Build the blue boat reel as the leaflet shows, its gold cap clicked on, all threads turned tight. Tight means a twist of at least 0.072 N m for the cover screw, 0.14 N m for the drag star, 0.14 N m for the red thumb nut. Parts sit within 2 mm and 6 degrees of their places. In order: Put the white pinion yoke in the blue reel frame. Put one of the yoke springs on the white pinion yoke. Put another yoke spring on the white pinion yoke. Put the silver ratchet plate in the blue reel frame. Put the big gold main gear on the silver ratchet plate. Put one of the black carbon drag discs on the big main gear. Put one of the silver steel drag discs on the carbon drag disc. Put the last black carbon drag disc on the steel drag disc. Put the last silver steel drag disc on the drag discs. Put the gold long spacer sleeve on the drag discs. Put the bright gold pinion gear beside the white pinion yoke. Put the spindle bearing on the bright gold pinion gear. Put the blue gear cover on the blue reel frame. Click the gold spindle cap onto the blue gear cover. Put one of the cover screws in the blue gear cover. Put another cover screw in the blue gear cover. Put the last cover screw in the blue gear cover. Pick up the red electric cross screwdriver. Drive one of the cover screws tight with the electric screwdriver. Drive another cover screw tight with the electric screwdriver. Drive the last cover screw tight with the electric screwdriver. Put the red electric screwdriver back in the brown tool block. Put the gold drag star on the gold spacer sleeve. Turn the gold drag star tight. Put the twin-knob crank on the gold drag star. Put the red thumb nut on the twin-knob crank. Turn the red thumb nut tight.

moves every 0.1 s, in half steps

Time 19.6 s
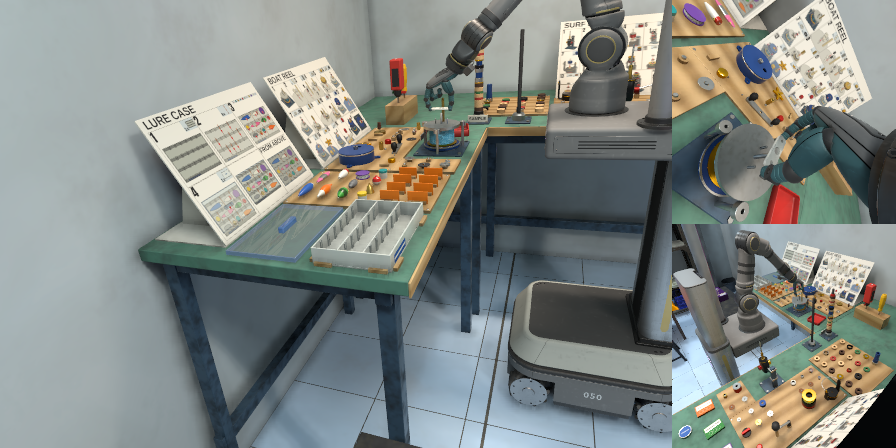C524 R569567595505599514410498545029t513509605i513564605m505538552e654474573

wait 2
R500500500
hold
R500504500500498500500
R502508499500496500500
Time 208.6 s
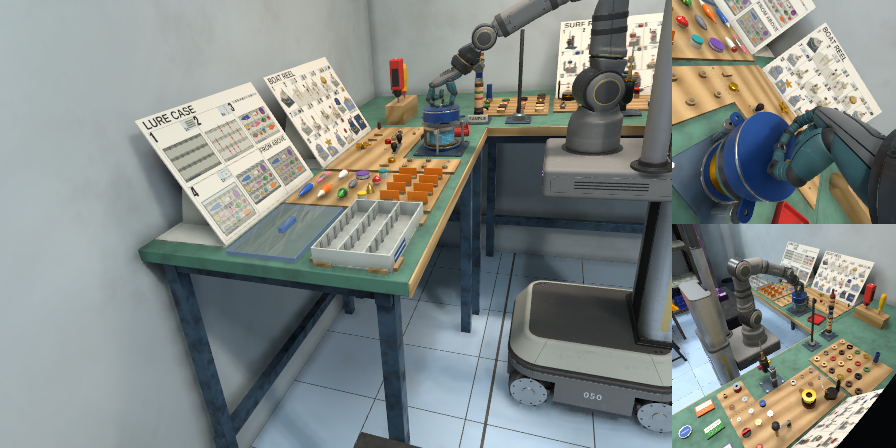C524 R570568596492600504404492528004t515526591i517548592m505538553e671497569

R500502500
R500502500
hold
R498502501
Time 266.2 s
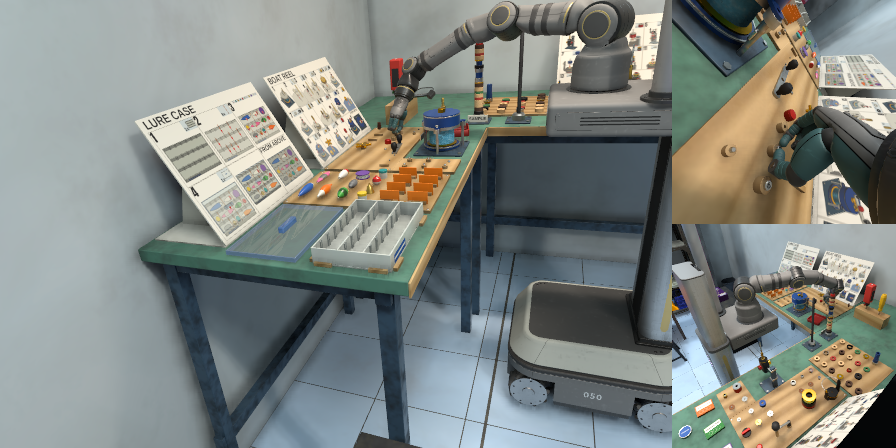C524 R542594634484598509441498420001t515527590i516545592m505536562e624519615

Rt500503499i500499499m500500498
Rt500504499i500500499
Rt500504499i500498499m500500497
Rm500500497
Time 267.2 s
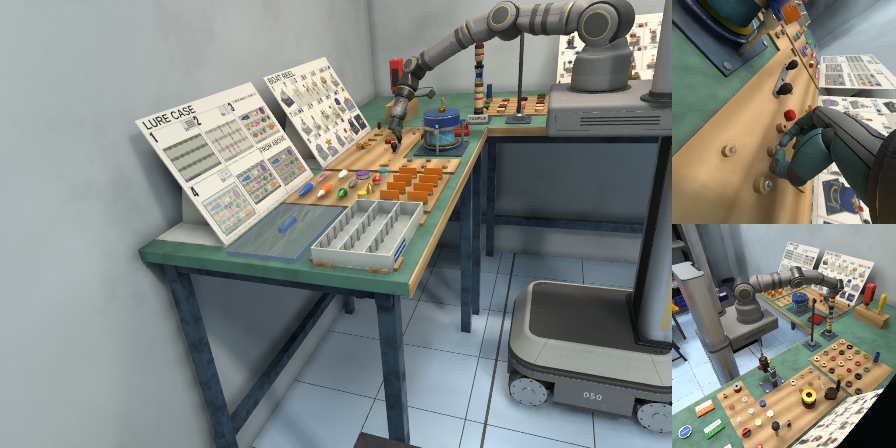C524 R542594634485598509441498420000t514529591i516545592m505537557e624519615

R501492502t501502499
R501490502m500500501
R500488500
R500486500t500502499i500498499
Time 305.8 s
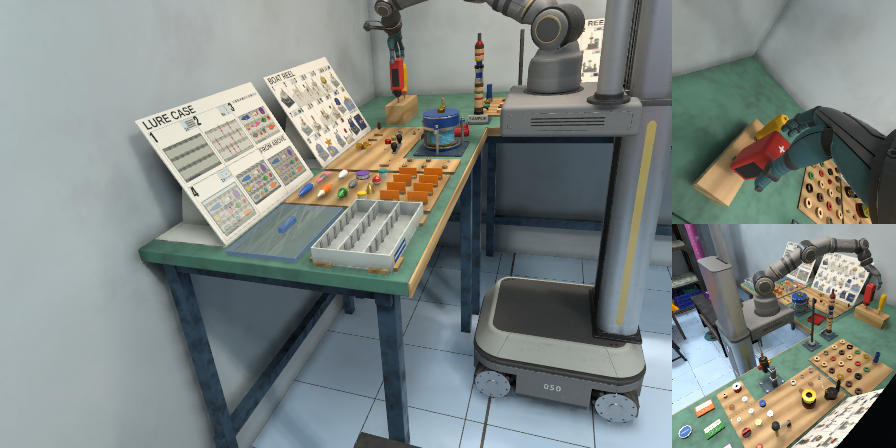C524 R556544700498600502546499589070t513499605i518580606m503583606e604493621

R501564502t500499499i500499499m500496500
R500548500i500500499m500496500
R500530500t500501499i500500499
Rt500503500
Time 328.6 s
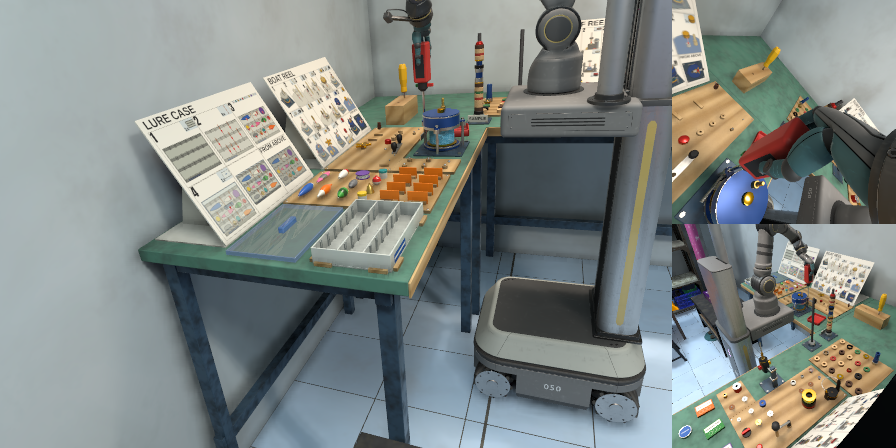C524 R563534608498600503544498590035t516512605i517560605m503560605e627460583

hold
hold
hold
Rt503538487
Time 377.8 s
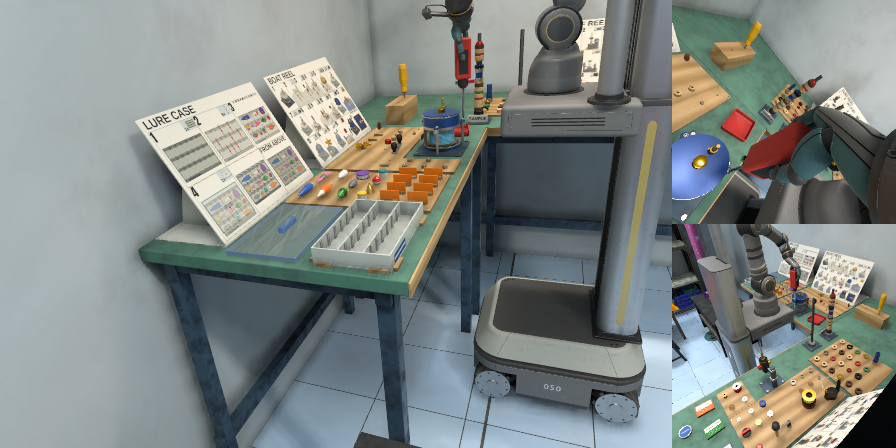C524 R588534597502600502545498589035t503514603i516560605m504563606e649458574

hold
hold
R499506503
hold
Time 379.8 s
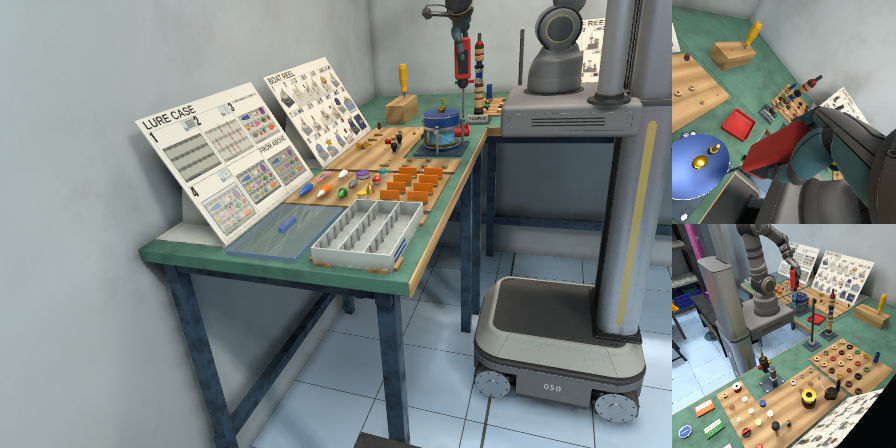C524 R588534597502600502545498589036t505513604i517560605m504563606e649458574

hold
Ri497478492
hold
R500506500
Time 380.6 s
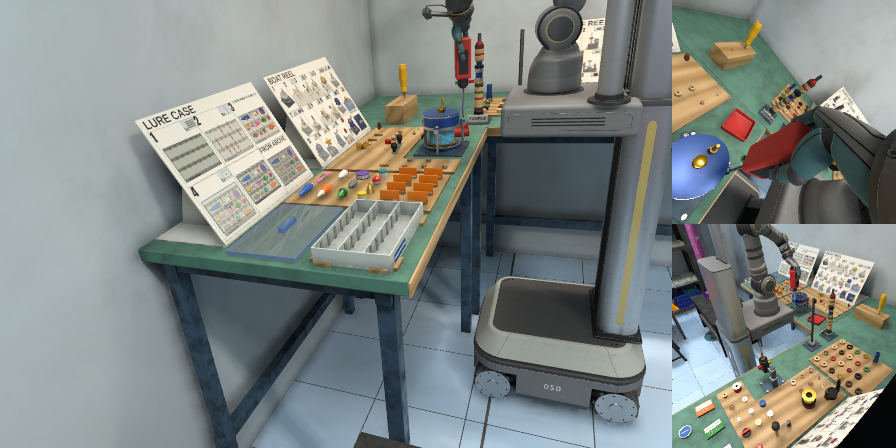C524 R588534597502600502545498589035t504513603i518559605m504563606e649458574

hold
hold
hold
Rt511538487
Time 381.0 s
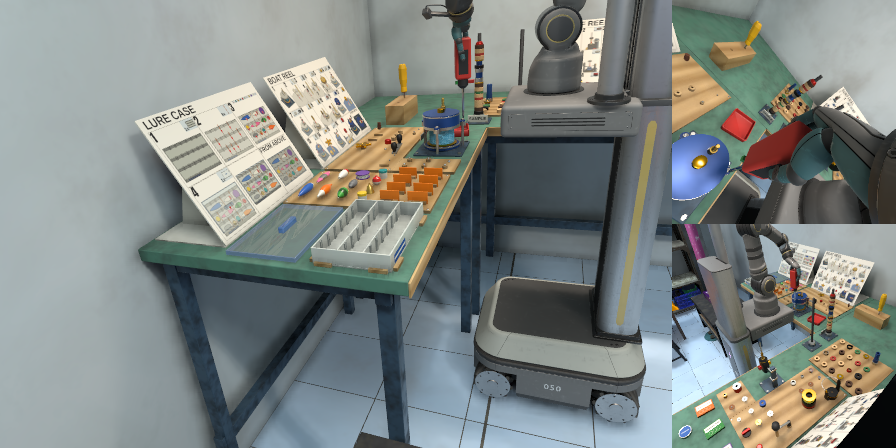C524 R588534597502600502545498589035t504513603i518559605m504563606e649458574

hold
hold
hold
hold
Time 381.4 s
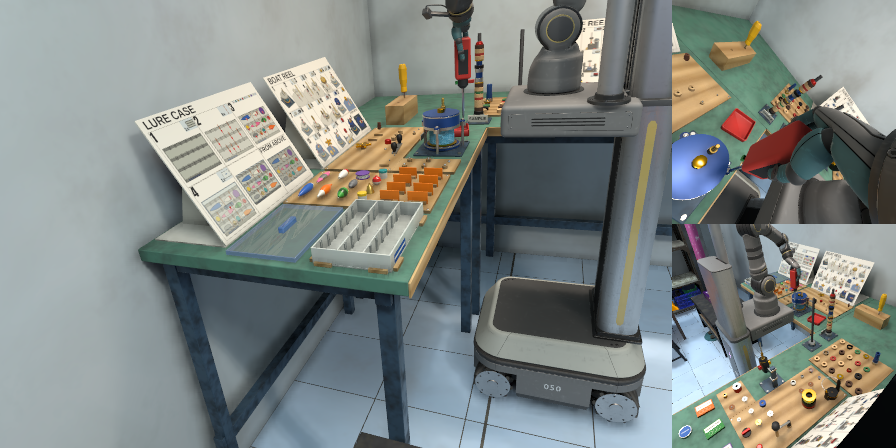C524 R588534597502600502545498589036t505513604i518559605m504563606e649458574

hold
R498488501
R497472502503500501500
R497470502
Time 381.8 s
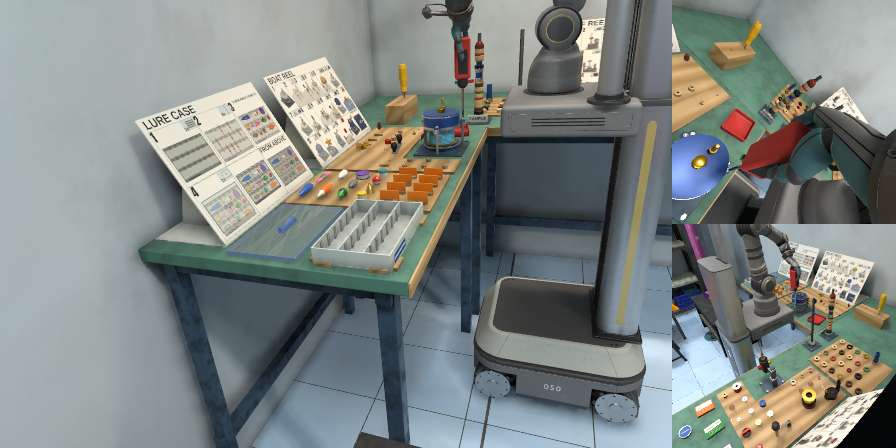C524 R588533597502600502545498589036t506513604i518560605m504563606e649458574

hold
hold
hold
Rt507538487
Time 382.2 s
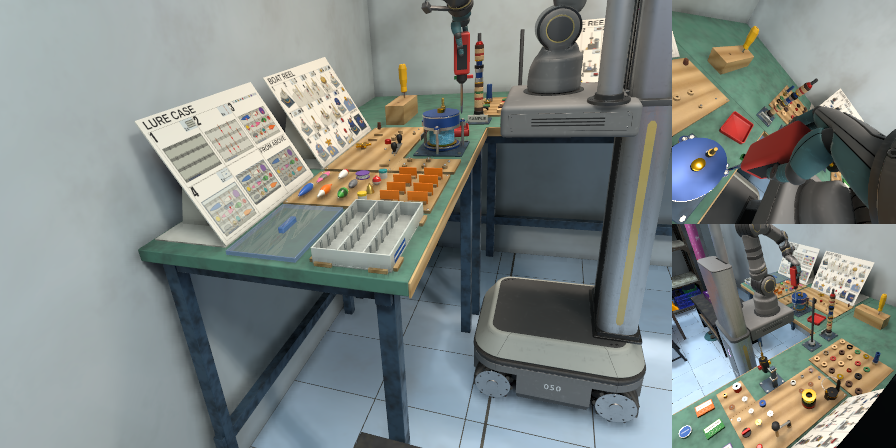C524 R588530597501600503545497589036t506513604i518560605m504563606e650458573

hold
hold
R501504502497500499500
R502512503
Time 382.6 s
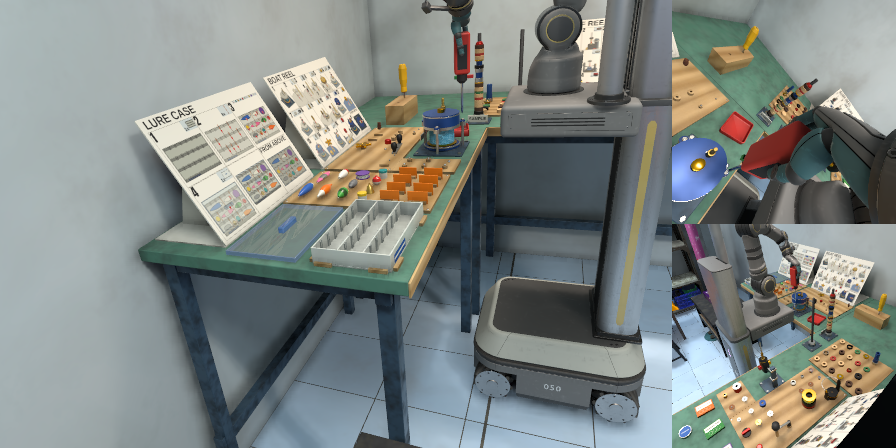C524 R588530597501600503545497589036t505513604i518560605m504563606e650458573

R502514503
R502512503497500499500
R501510502
R501508502
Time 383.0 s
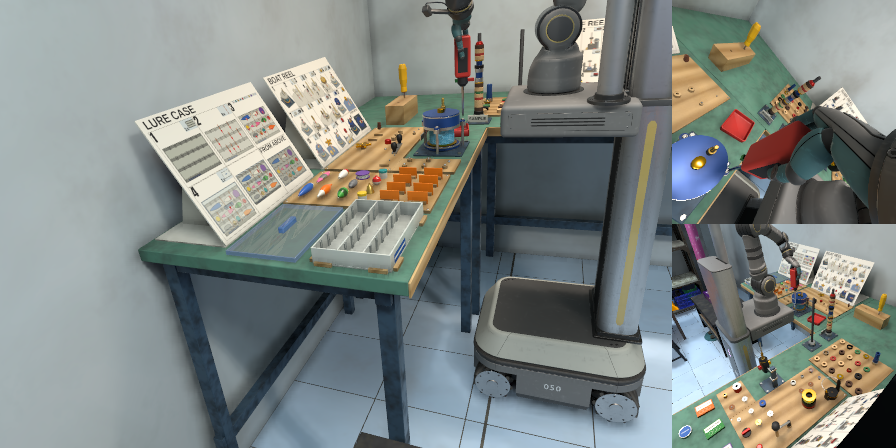C524 R588533597502600502545498589036t505513604i518560605m504563606e650458574

hold
R498502501
hold
hold
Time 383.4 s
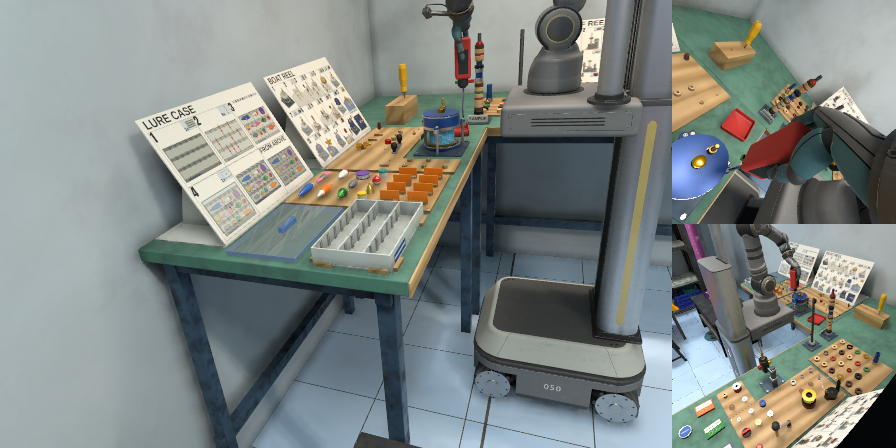C524 R588534597502600501545498589036t505513604i518560605m504563606e649458574

hold
hold
R499500503t507538487m500486496
R501504502
R501506502
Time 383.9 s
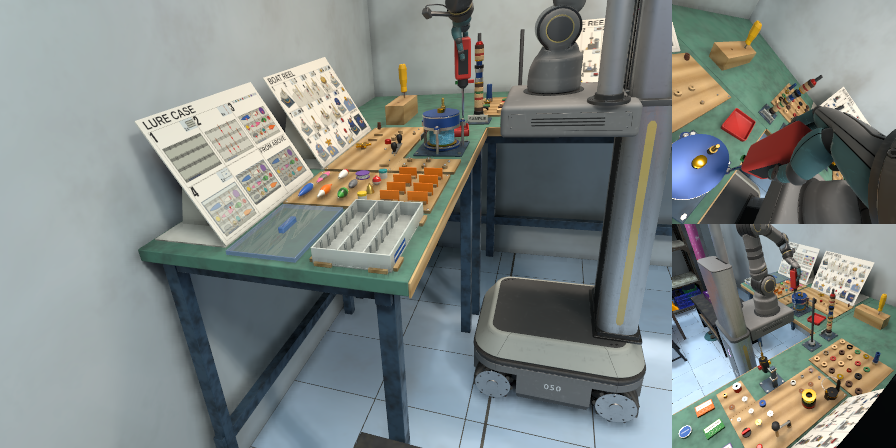C524 R588534597502600501545498589035t504513603i518559605m504563606e649458574

R501508502
hold
hold
R498506501
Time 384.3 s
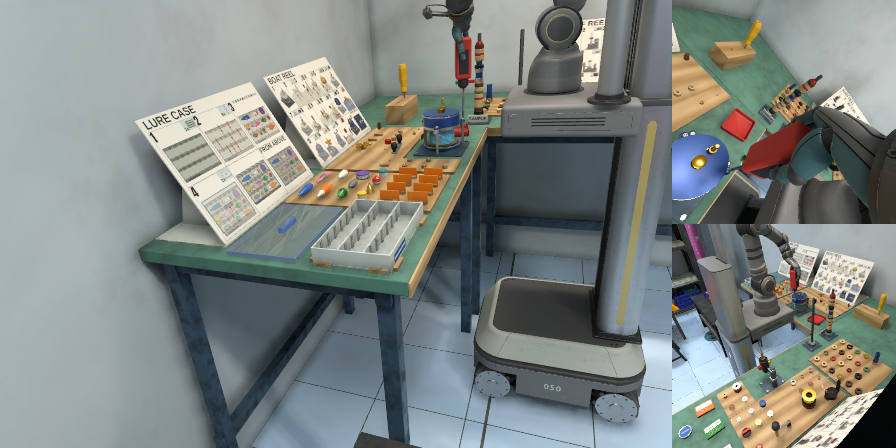C524 R588534597502600502545498589035t503514603i518559605m505563606e649458574

hold
R498504501
hold
hold
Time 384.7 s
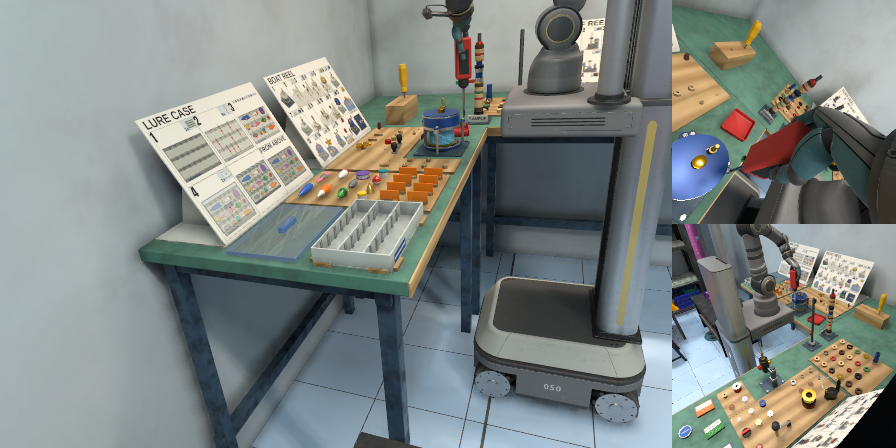C524 R588534597502600502545498589035t503514603i518559605m505563606e649458574

hold
hold
hold
R499506503
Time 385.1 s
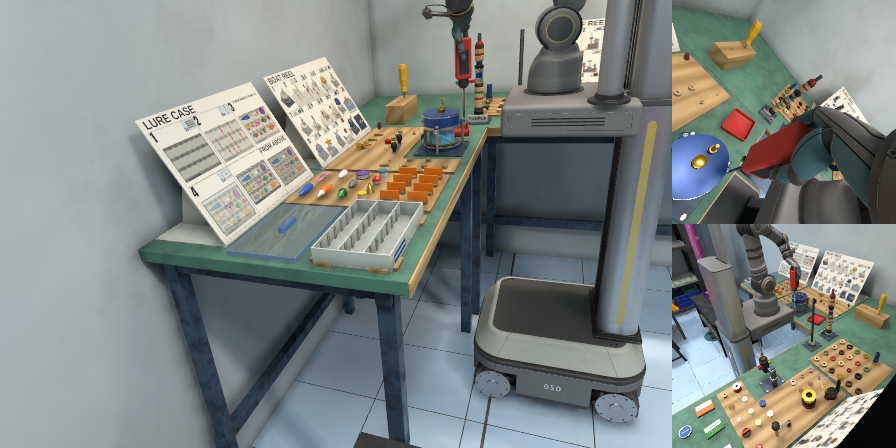C524 R588534597502600501545498589035t503514603i518559605m505563606e649458574

hold
hold
R498504501t511537487i499477491m500485495
hold
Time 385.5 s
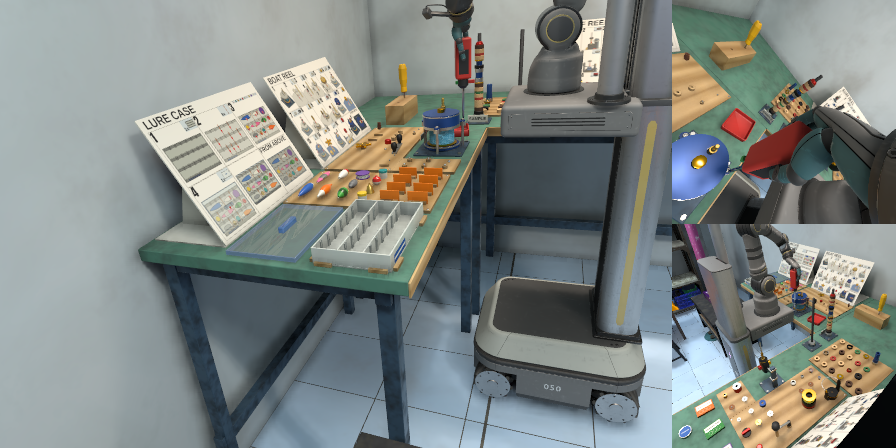C524 R588534597502600501545498589035t503513603i517559605m505563606e649458574

hold
hold
R501506502
hold
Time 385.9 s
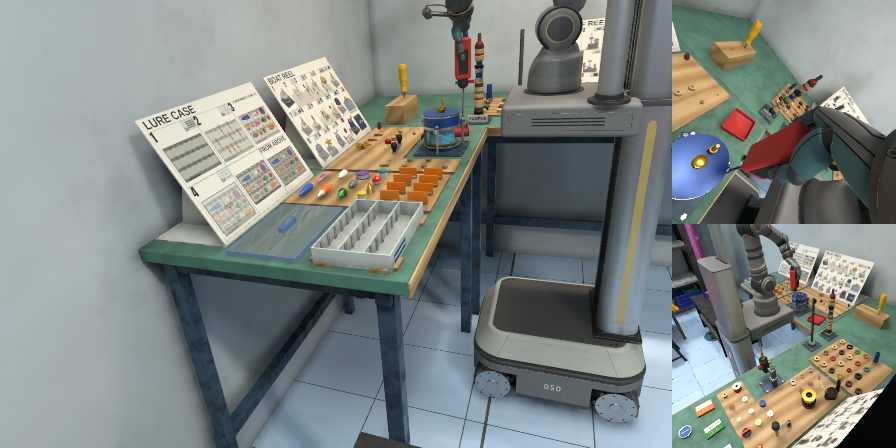C524 R588534597502600501545498589035t504513603i516560605m505563606e649458574

hold
R498504501
hold
hold
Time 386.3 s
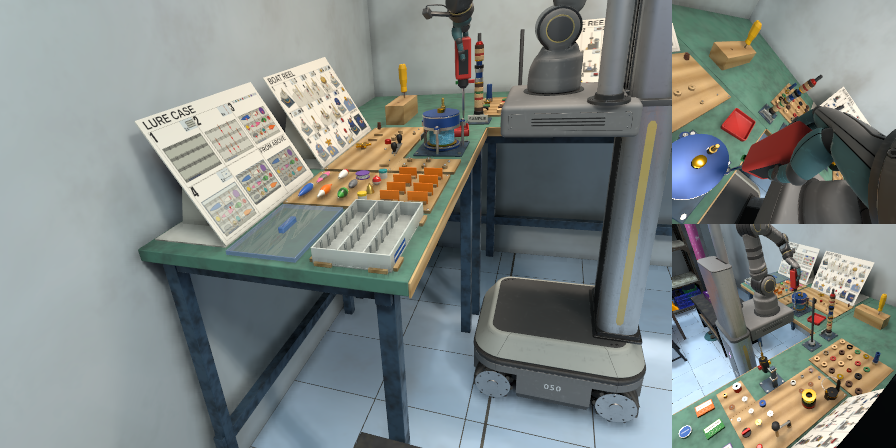C524 R588534597502600501545498589036t504513603i516560605m505563606e649458574

hold
R499506503
hold
hold
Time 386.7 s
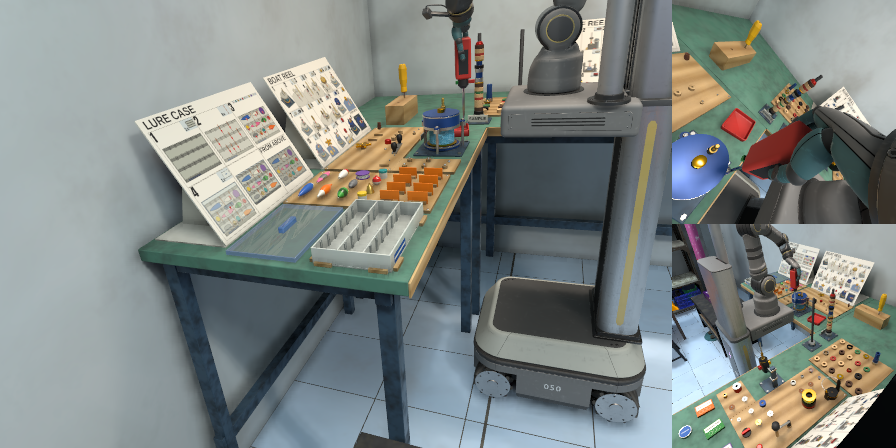C524 R588534597502600501545498589036t504513603i516560605m505563606e649458574

hold
R498504501
hold
hold
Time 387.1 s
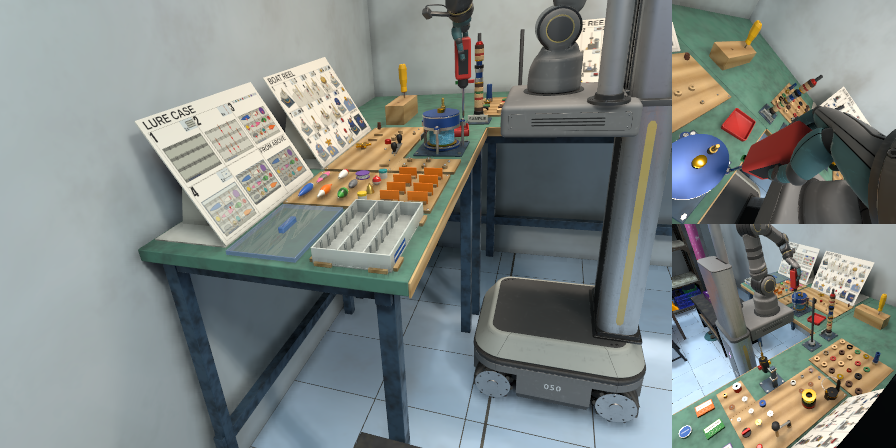C524 R588534597502600501545498589036t504513603i516560605m505563606e649458574

hold
R501506502
hold
hold
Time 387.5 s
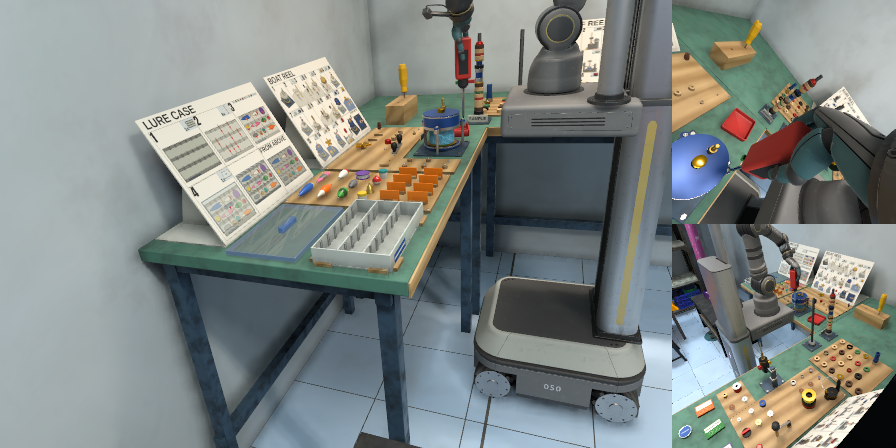C524 R588534597502600501545498589036t504513603i516560605m505563606e649458574

R498504501
hold
hold
R499506503
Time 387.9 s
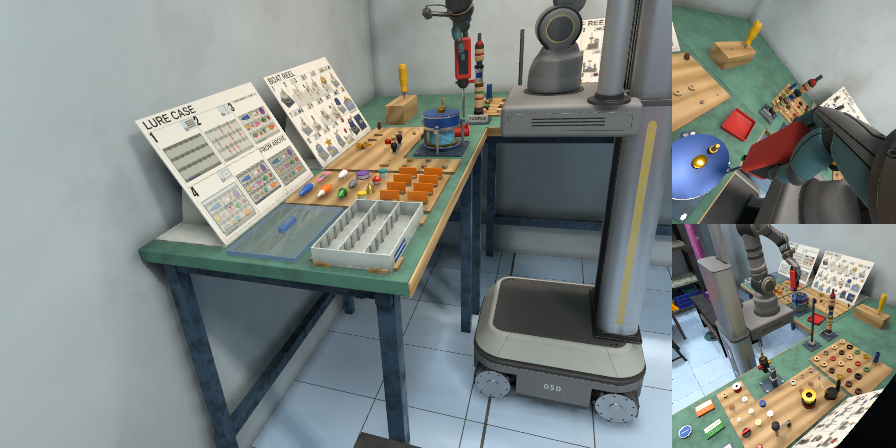C524 R588534597502600501545498589036t504513603i516560605m505563606e649458574

hold
hold
hold
R498504501
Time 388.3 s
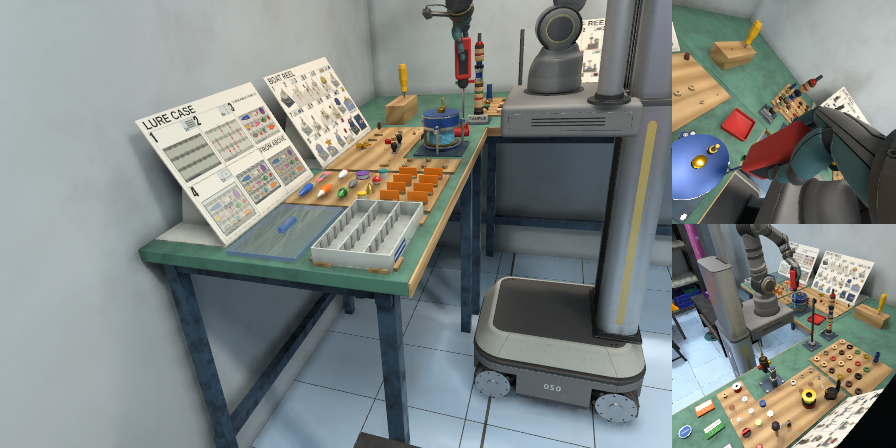C524 R588534597502600501545498589036t504513603i516560605m505563606e649458574

hold
hold
hold
hold
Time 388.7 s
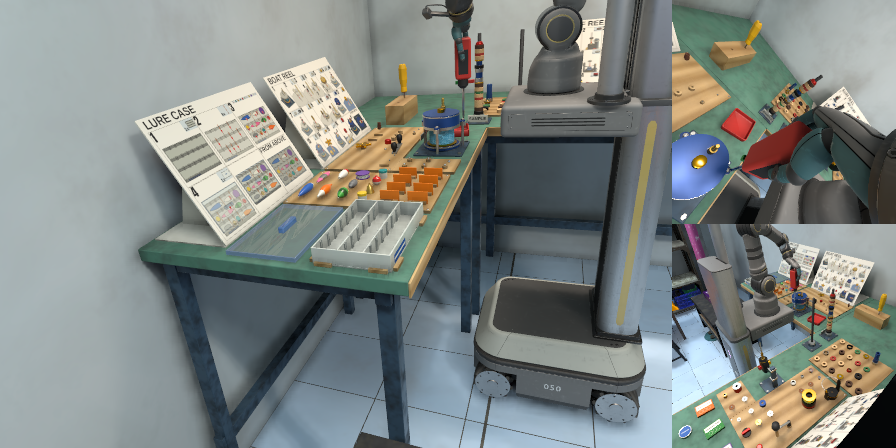C524 R588534597502600501545498589036t504513603i516560605m505563606e649458574

hold
R501506502
hold
hold
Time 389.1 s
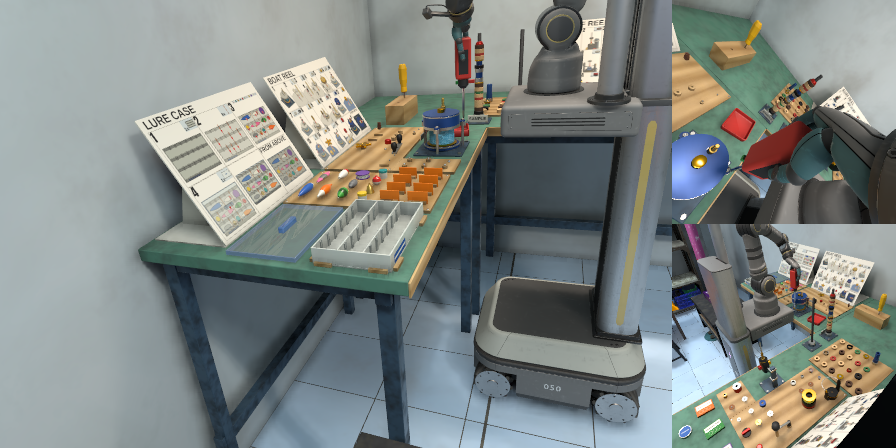C524 R588534597502600501545498589036t504513603i516560605m505563606e649458574

hold
hold
hold
R498504501
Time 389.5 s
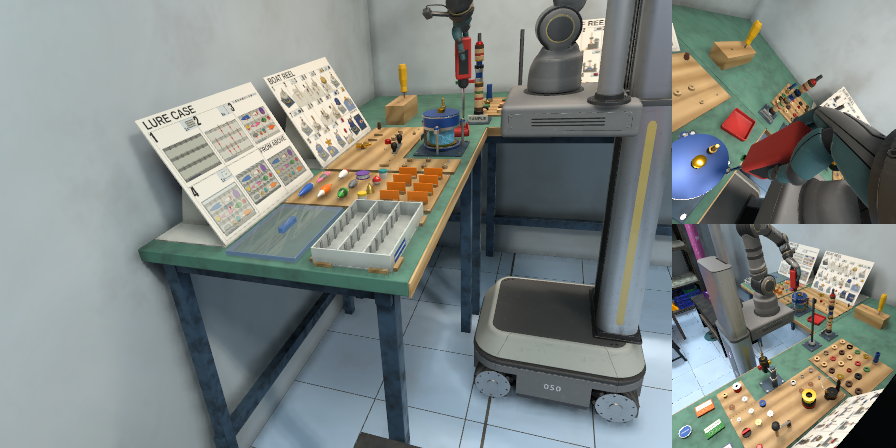C524 R588534597502600501545498589036t504513603i516560605m505563606e649458574

hold
R498506501t508538487i501477492m499486496
hold
hold
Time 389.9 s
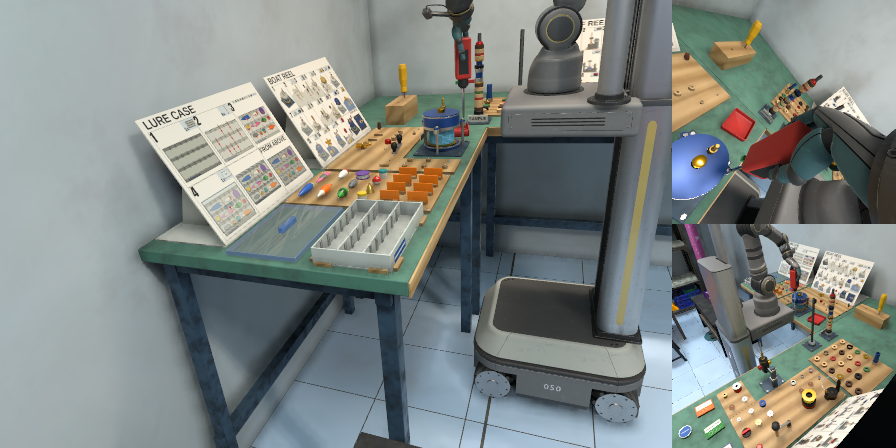C524 R588534597502600501545498589035t503514603i519559605m504563606e649458574

hold
hold
hold
R499504503
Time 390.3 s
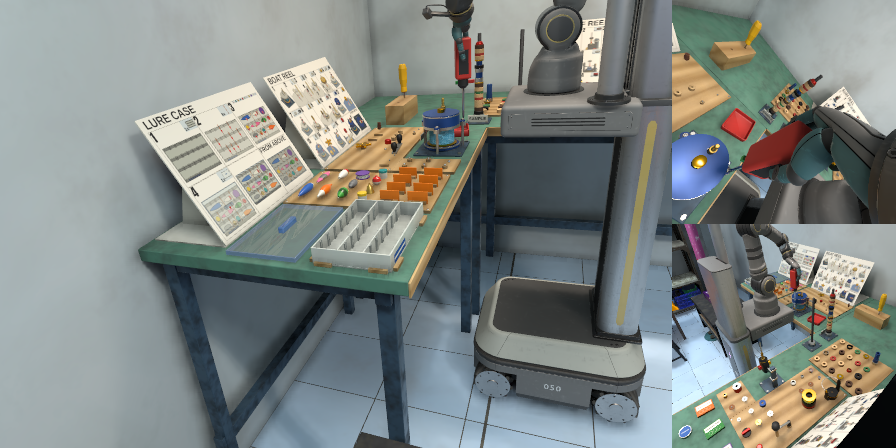C524 R588534597502600501545498589035t503514603i519559605m504563606e649458574

hold
hold
hold
Rt510538487
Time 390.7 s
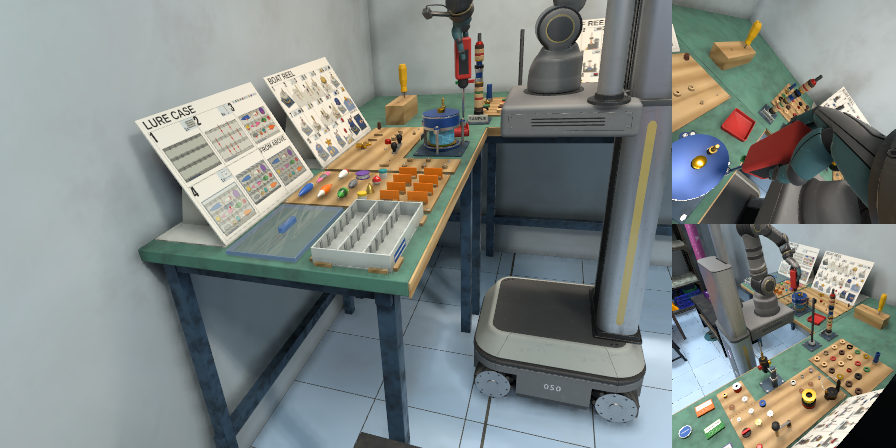C524 R588534597502600501545498589035t503514603i519559605m504563606e649458574

hold
R500506500
hold
hold
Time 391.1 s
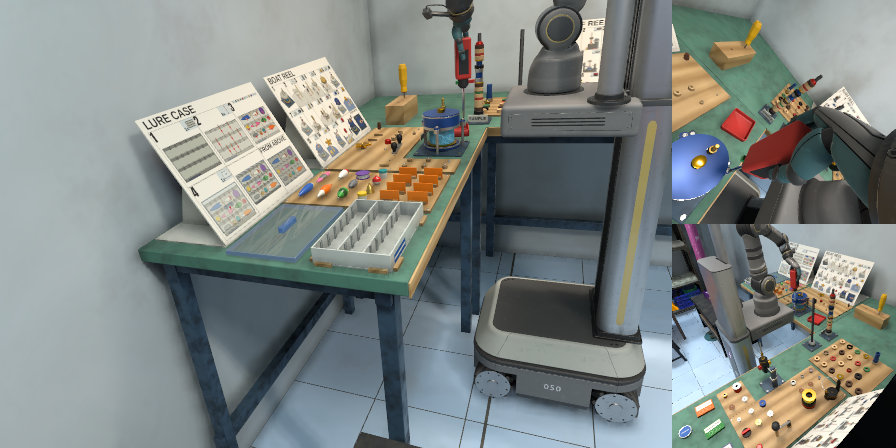C524 R588534597502600501545498589035t504513603i519559605m504563606e649458574

hold
Rt511538487
R498504501
hold
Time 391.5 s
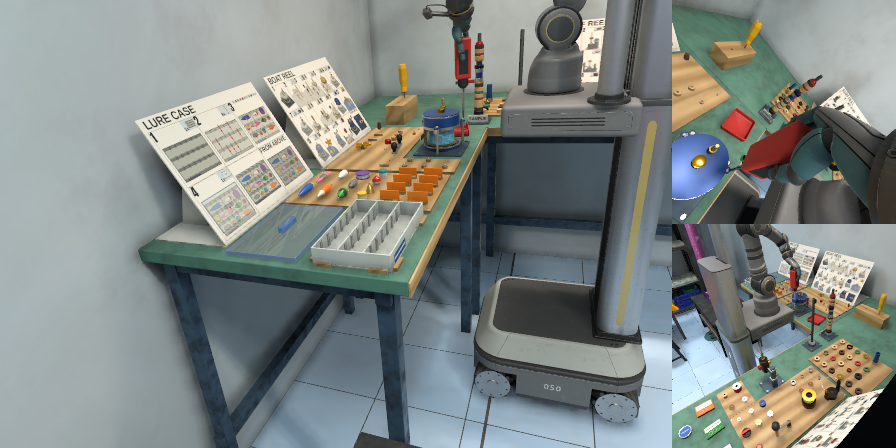C524 R588534597502600501545498589035t505513603i519559605m504563606e649458574

hold
R499506503
hold
hold
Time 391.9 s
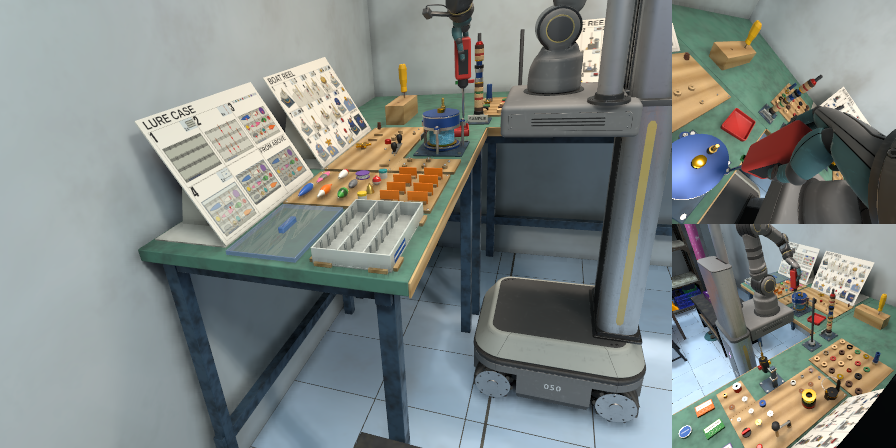C524 R588534597502600501545498589036t505513604i519559605m504563606e649458574

hold
hold
hold
R498504501
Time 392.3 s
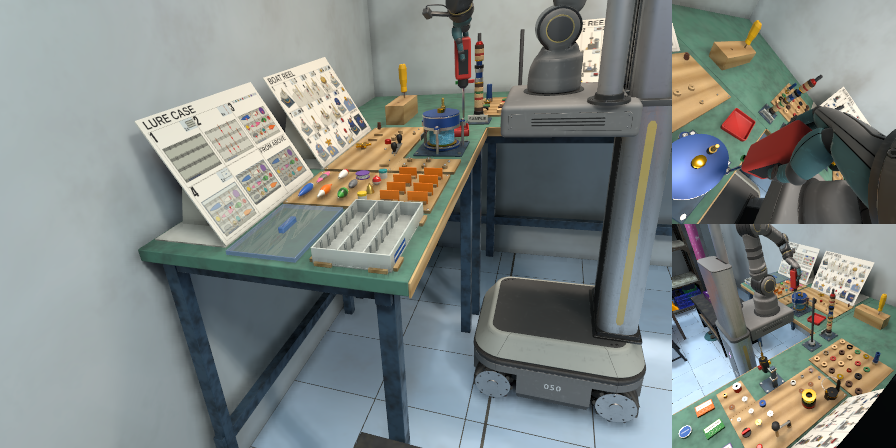C524 R588534597502600501545498589036t505513604i519559605m504563606e649458574

hold
hold
hold
hold
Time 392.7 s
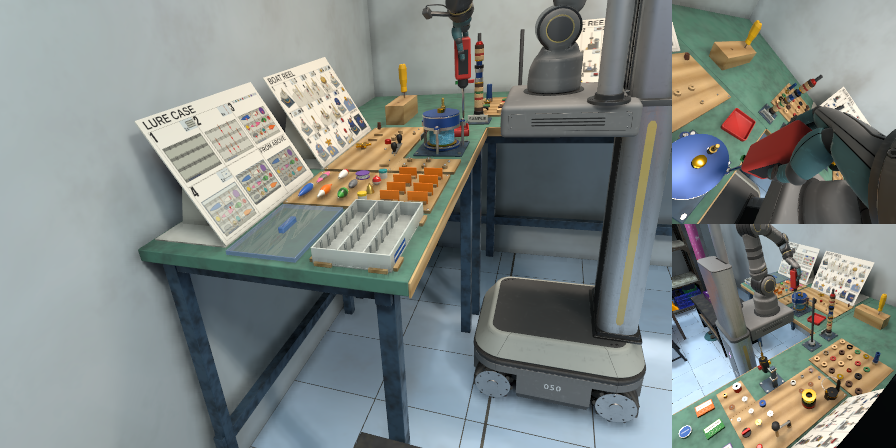C524 R588534597502600501545498589036t505513604i519559605m504563606e649458574

hold
R499506503
hold
hold
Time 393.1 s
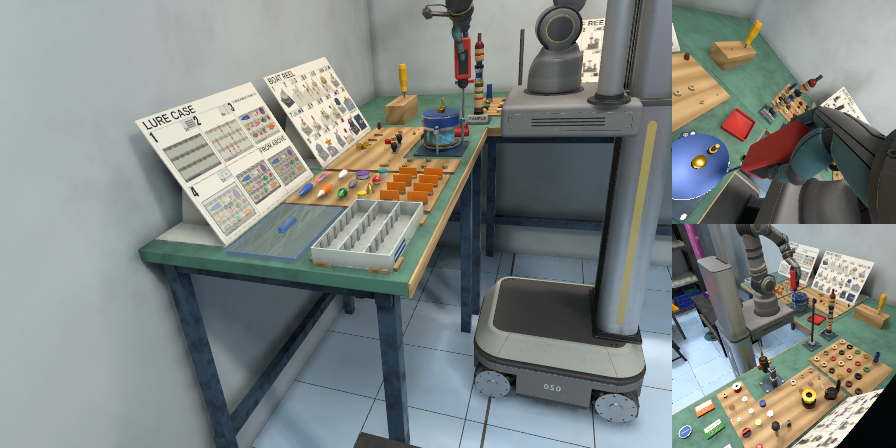C524 R588534597502600501545498589036t505513604i519559605m504563606e649458574

hold
hold
hold
R498504501
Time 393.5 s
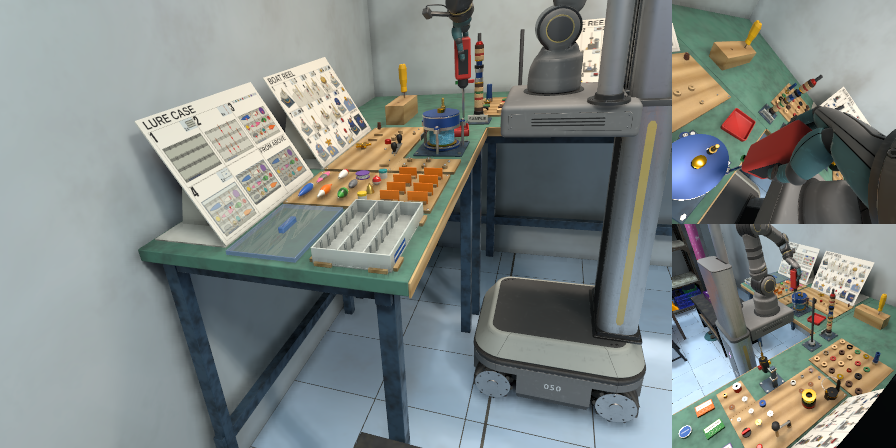C524 R588534597502600501545498589036t505513604i519559605m504563606e649458574

hold
hold
hold
hold
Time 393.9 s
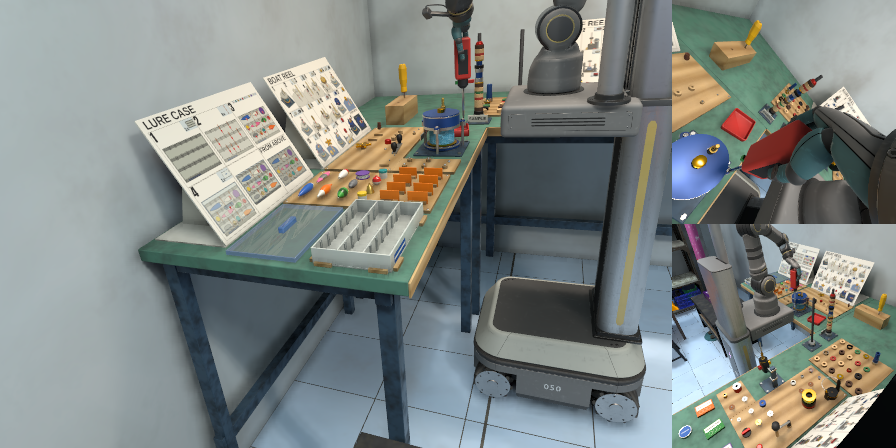C524 R588534597502600501545498589036t505513604i519559605m504563606e649458574

hold
R500506500
hold
hold
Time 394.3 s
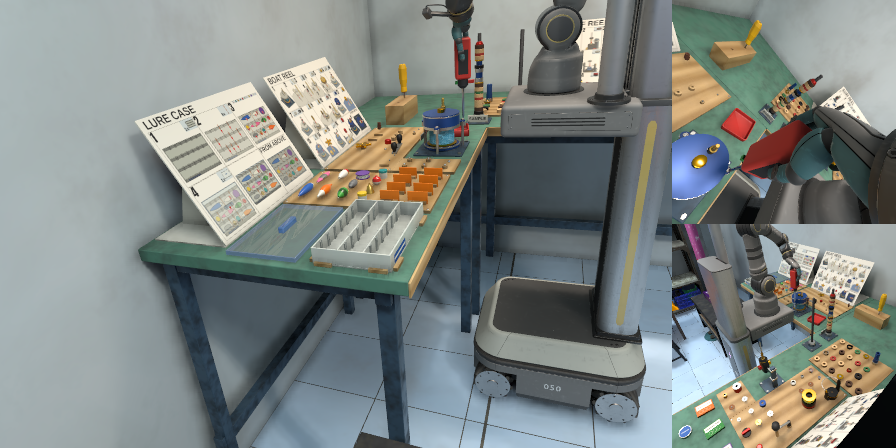C524 R588534597502600501545498589036t505513604i519559605m504563606e649458574

hold
R499504503
hold
R499506503
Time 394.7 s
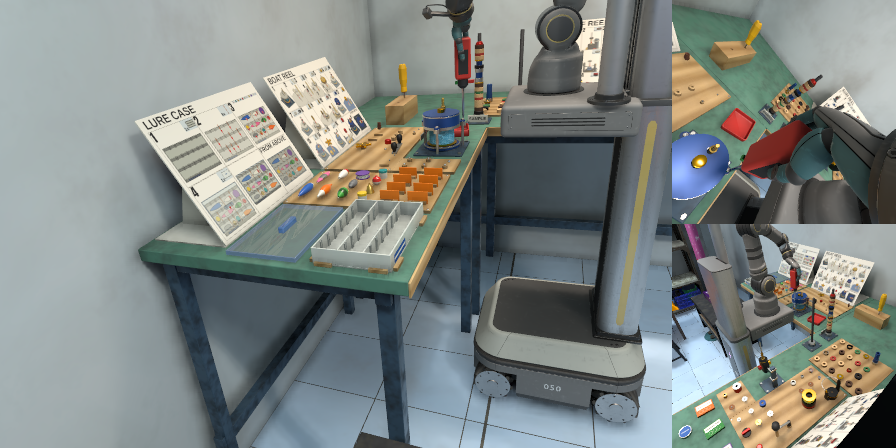C524 R588534597502600501545498589036t505513604i519559605m504563606e649458574

hold
hold
hold
R499490503500498500500
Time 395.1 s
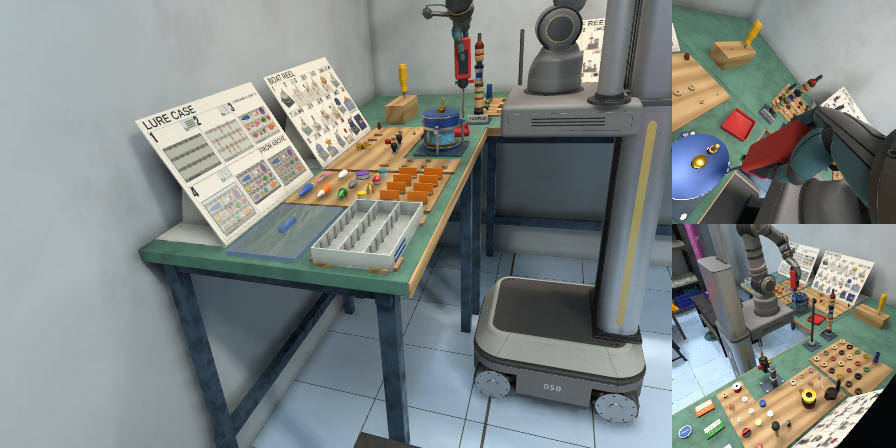C524 R588534597502600501545498589036t505513604i519559605m504563606e649458574

R499478506
R499476506
hold
hold
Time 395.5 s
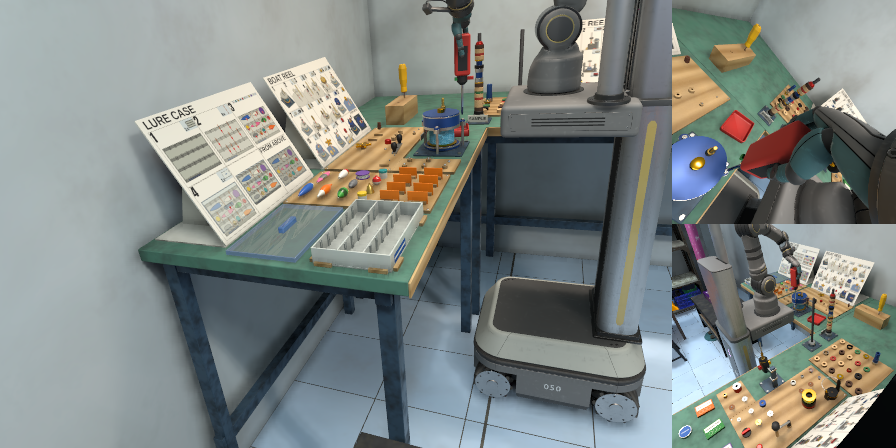C524 R588531598502600501544498590036t506513604i519559605m504563606e651458573

R499494503
hold
hold
R499502498
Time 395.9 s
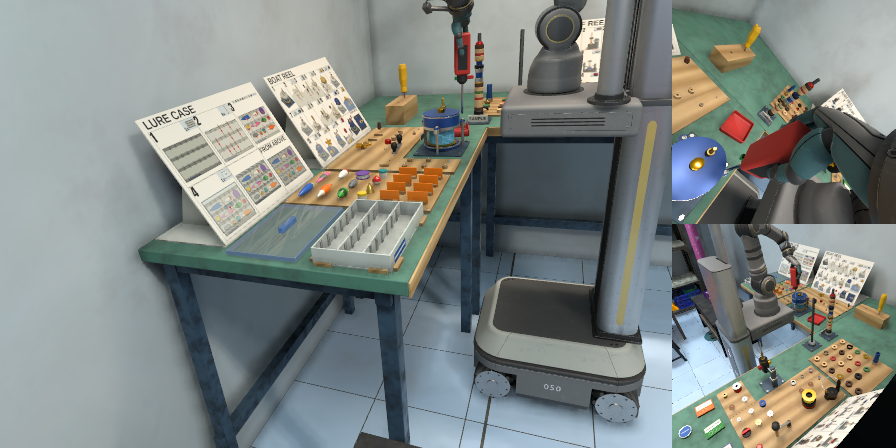C524 R588531598502600501544498590036t506513604i519559605m504563606e651458573

R499506496
R499510496502500499500
R499510498
R498508501
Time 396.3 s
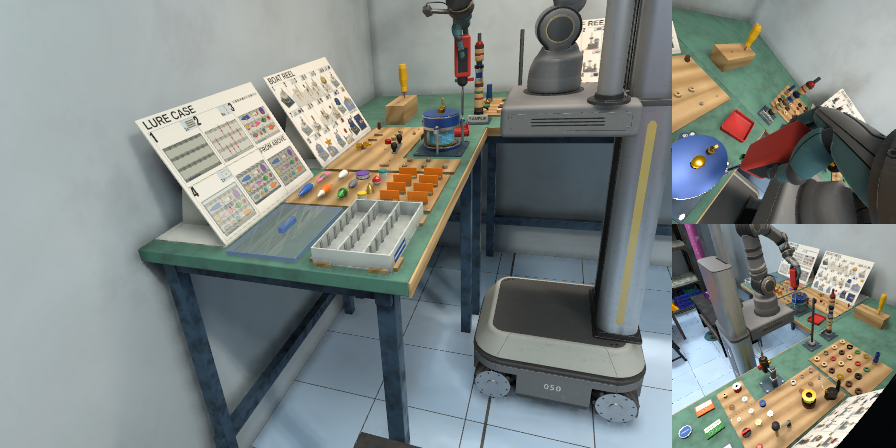C524 R588533597502600502544497590036t506513604i519559605m504563606e650458574

R498508501
hold
hold
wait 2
R501500502
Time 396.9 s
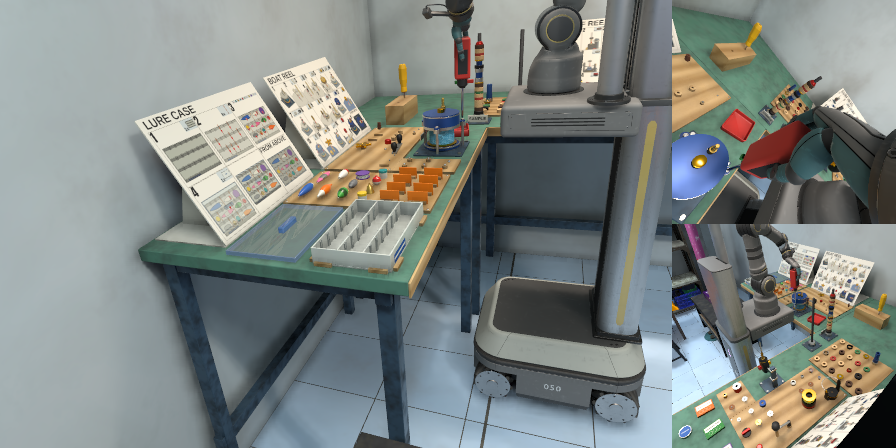C524 R588534597502600502544497590036t506513604i519559605m504563606e649458574

R501502502
R501506502t507538486i498476491m501486495
R498506501
R498508501
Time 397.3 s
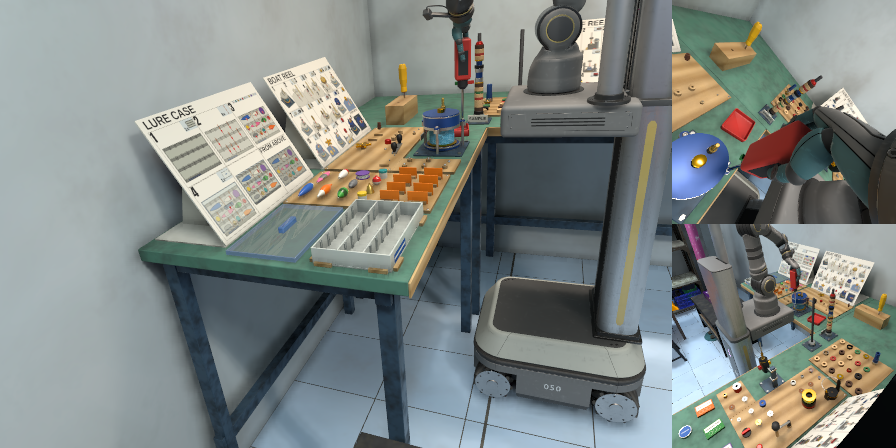C524 R588534597502600502544497590035t505513603i519559605m506563606e649458574

R498508501
hold
hold
Rt511537487m499486496
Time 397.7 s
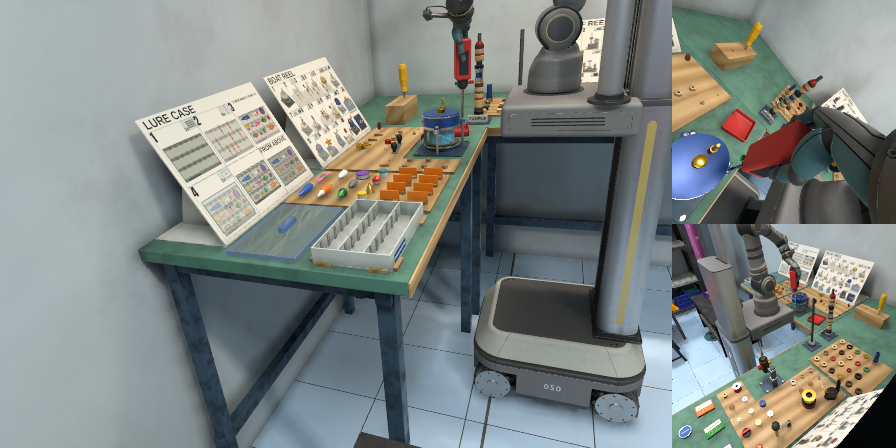C524 R588535597502600503544497590035t503514603i520559605m507564606e649458574

R501504502
hold
hold
R498504501
